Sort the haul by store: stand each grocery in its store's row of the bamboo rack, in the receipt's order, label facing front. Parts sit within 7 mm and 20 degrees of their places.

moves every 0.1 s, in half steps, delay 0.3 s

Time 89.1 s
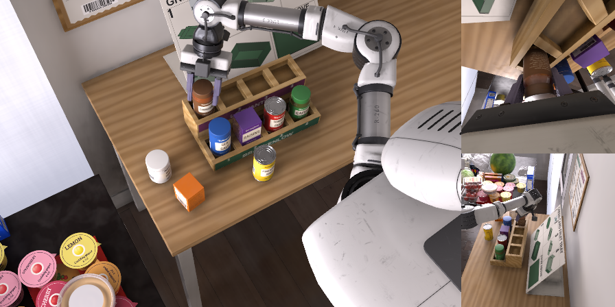C561 R483776443489590457597502478051e574719436

hold
hold
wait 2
R502500500500500500514
R502500500500500500513
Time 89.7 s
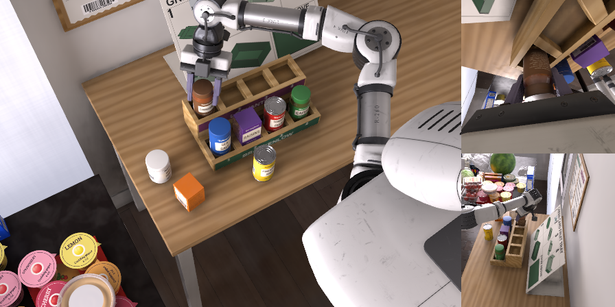C561 R483776443489590457597502478051e574719436

hold
hold
hold
hold
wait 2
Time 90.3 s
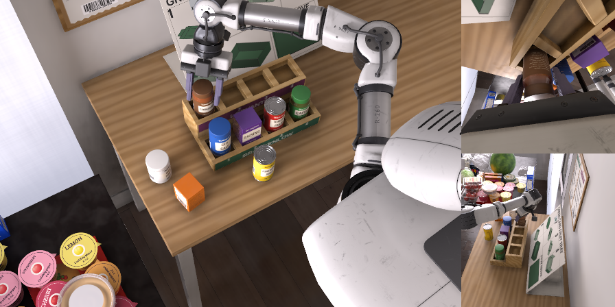C561 R484776443489590457597502478063e574719436

R500498500
R502492502
R503480505
R503466505
R501452506
R501446508
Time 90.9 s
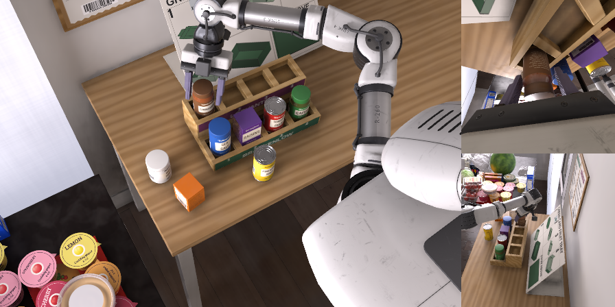C561 R484775443489590457597502478064e574718436

R503446509e494490497
R507448505500498498500e500502500
R519460497504494499500e511498498
R529472483509488497504e522484492
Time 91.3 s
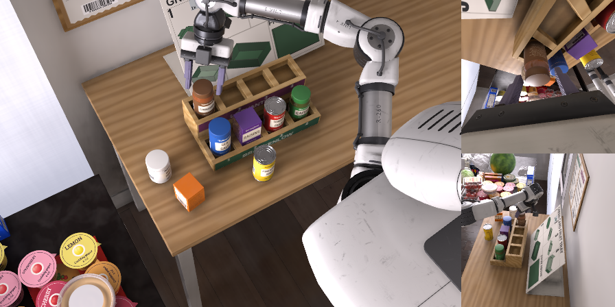C561 R484765444489590458597502478064e574715435

R540488466515480496500
R548500453519474497506e545488487
R553510448521472497500e553494487
R553508448520472499509e553502489
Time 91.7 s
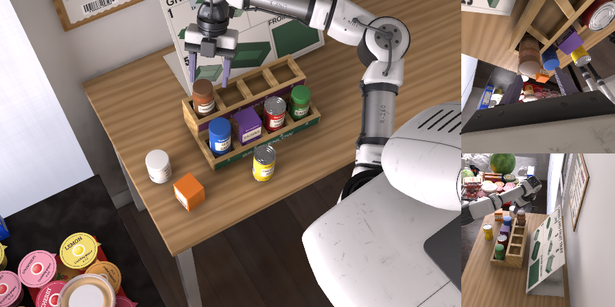C561 R489757443492592461599501483064e576713434

R553506448520472499500e553500487
R554506446518472501500
R556508445518472501500
R554508442520472503504
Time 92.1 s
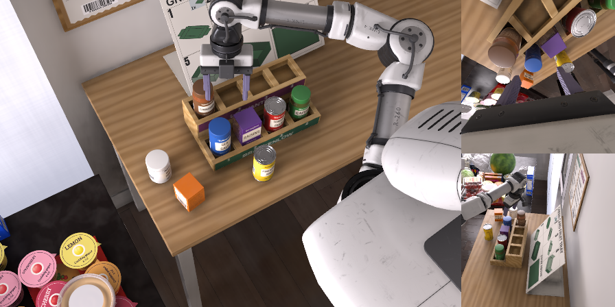C561 R499759432499597474600501503073e586711431

R552510446520472503500
R547514451518476503500
R537528460511482504500
R530542469508486503500
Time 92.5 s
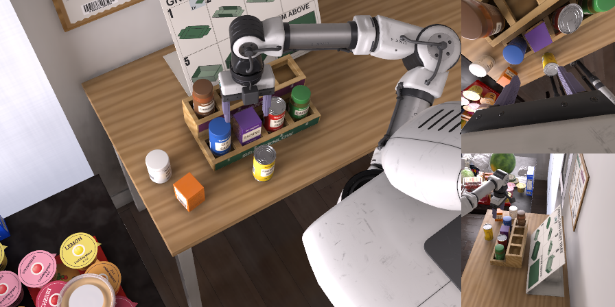C561 R510760421501599489597501523077e598710427

R524554478506492501500
R519558483504494501500
R515552486
R508542489502498500500
